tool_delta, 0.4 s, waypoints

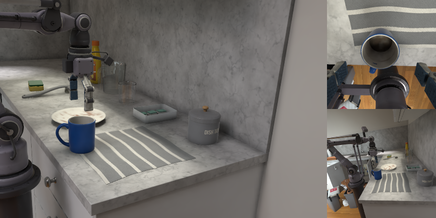R -224 307 952, 0 100 0, 56 0 -83, 106. Camera 452, 2 30 95, 100 -6 0

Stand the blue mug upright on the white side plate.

R507498582
